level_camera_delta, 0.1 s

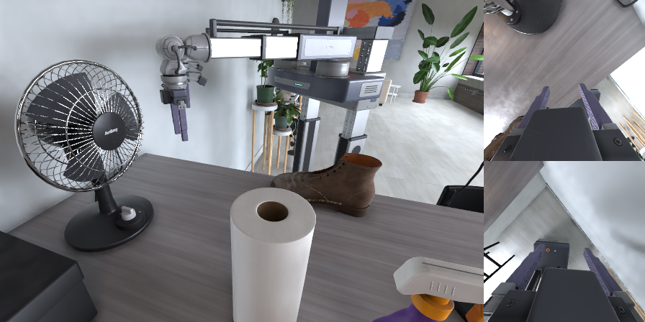R -262 250 1080, 0 100 0, -43 0 90, 80. L -189 250 672, 0 100 0, -52 0 85, 60. Camera 1336, 0 46 89, 100 0 0

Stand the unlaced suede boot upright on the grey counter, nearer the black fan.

R500500500 L551500456500494500500
